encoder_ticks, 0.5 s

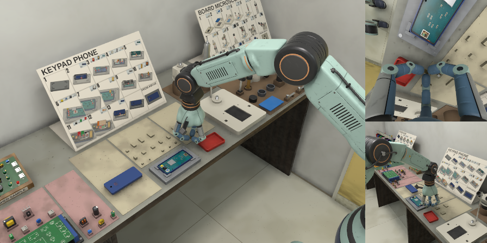R joints 6 36 77 -2 55 15, 568 -75 31, 1 -6 -100, 94 -34 3, 9, tips 0 -13 133, 11 6 134, -11 6 133. Torso joints 154. Camera 159 778 866, 36 -69 -63, -89 -46 0
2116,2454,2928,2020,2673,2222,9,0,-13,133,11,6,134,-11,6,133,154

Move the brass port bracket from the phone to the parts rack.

2132,2461,2913,2023,2680,2204,0,0,-11,131,5,3,130,-6,4,129,154
